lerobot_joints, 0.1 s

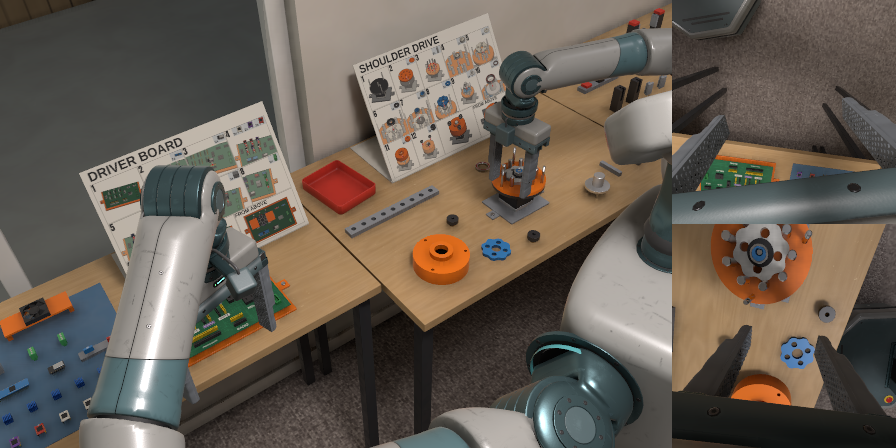R joints 101 75 -99 128 92 -90 -27, 446 -404 135, 1 -1 -100, -98 19 -1, 72. L joints 121 64 -88 117 117 -110 58, 447 364 358, 0 0 -100, 0 100 0, 128. Torso joints 640. Base. Camera -40 654 1046, 51 -54 -66, -77 -63 -8
{"right_j1.pos": 100.8, "right_j2.pos": 75.5, "right_j3.pos": -98.9, "right_j4.pos": 127.7, "right_j5.pos": 92.0, "right_j6.pos": -89.7, "right_j7.pos": -26.9, "right_grip.pos": 56, "left_j1.pos": 121.4, "left_j2.pos": 64.3, "left_j3.pos": -88.0, "left_j4.pos": 116.9, "left_j5.pos": 117.0, "left_j6.pos": -110.1, "left_j7.pos": 57.8, "left_grip.pos": 100, "t1.pos": 639.9, "forward.pos": 0.0, "left.pos": 0.0, "turn_left.pos": 0.0}

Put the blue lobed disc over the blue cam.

{"right_j1.pos": 94.1, "right_j2.pos": 71.0, "right_j3.pos": -102.1, "right_j4.pos": 132.2, "right_j5.pos": 85.0, "right_j6.pos": -83.1, "right_j7.pos": -20.5, "right_grip.pos": 56, "left_j1.pos": 121.4, "left_j2.pos": 64.3, "left_j3.pos": -87.9, "left_j4.pos": 116.9, "left_j5.pos": 117.1, "left_j6.pos": -110.1, "left_j7.pos": 57.8, "left_grip.pos": 100, "t1.pos": 639.8, "forward.pos": 0.0, "left.pos": 0.0, "turn_left.pos": 0.0}
